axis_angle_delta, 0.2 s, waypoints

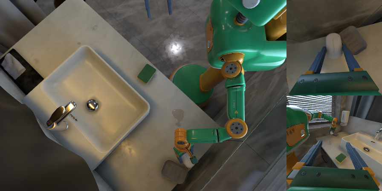R 347 -88 305, -14 97 -18, 99 14 -2, 80. L 221 527 77, -23 42 -87, 82 56 5, 54. Camera 414 422 1109, 1 -19 -98, -100 1 -1

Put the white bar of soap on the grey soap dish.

right position: 0.0 0.0 0.0; rotation: 0.60 -0.36 0.72 0.2
left position: 2.9 4.1 0.0; rotation: 0.70 -0.72 0.00 2.7; gripper: 4.4
